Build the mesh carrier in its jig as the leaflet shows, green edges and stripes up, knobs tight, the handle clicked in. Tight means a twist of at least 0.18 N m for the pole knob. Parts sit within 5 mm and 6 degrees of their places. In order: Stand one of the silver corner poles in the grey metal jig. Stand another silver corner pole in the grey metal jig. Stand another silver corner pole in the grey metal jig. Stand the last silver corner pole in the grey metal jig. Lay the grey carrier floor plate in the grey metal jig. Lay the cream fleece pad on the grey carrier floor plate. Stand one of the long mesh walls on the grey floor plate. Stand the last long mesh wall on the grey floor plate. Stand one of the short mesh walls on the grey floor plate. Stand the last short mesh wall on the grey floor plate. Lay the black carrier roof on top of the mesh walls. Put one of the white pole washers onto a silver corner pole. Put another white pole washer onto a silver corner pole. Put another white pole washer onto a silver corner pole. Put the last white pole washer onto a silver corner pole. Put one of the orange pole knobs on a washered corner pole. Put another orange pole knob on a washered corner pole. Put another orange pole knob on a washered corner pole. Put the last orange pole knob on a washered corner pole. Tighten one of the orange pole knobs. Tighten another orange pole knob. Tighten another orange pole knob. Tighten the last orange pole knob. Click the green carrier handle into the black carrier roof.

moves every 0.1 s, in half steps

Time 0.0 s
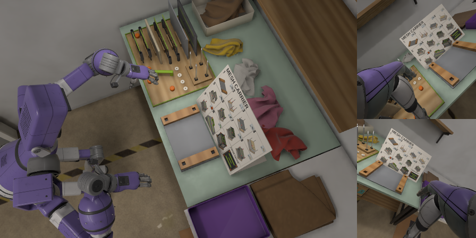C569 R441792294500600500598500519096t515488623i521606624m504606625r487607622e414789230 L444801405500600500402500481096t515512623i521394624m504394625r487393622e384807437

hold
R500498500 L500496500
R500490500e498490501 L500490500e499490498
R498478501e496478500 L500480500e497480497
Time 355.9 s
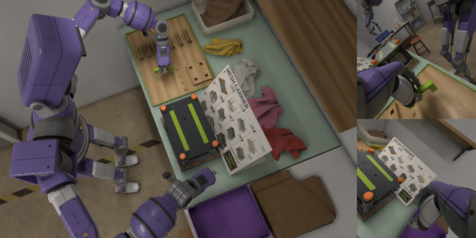C569 R508787295500600500581500559036t515521624i523572625m507573625r490540566e433725232 L464826440499600500487500599010t516465623i523439625m505440625r490459557e403739467

L518454455500446500500t502477491i498512496m500511495
L517454453500444500500t501479492i499511496m500510495r500499499
L514454451498446501500t501480492r500498499
L515452448497446499500
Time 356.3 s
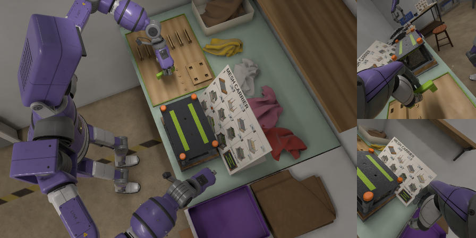C569 R508787295500600500581500559036t515521624i523572625m507573625r490540566e433725232 L467816430499600501449499586011t516465624i523439625m506440625r490458556e396733470

L517454449499446498500t501478491
L521454452500448500500t502474489i498513495m500513494
L519456453498450501500t502473488
L519456453498450501500i498514495
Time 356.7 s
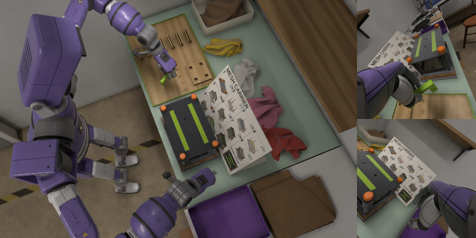C569 R508787294500600500581500559036t515521624i523572625m507573625r490540566e433725232 L471806419499600500420499560010t516465623i523439625m507440625r490456555e394731470

L519458453500450500500e526498495
L521456452500446500500i498513495e538500492
L525458446500444500500e557508486
L526464434500444500500t502475489
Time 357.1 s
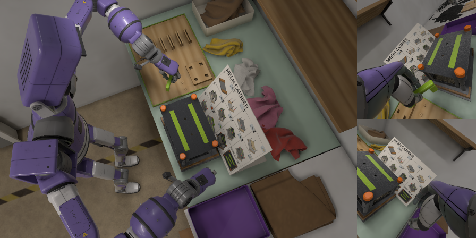C569 R508787295500600500581500559036t515521624i523572625m507573625r490540566e433725232 L475797408499600500403499525010t516465623i523440625m507440625r490456555e402731468

L529474422499446498500
L533484410499446498500
L538496401500448500500e637536413
L542502395503452501500e635532394
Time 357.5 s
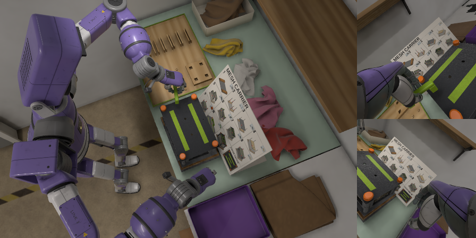C569 R508787295500600500581500559036t515521624i523572625m507573625r490540566e433725232 L483793390500600499401500486010t516465623i523440625m507440625r490456555e427738456

L541508397503462501500e614530385
L537514399500472500500e589530388
L532520408500484500500e564526401
L531522415e545520413
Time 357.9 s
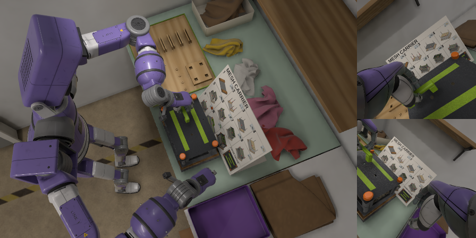C569 R508787294500600500581500559036t515521624i523572625m507573625r490540566e434725231 L491795368500600500407500464010t516465623i523440625m507440625r490456555e447744432

L523524438
L515524463
L507518486
hold
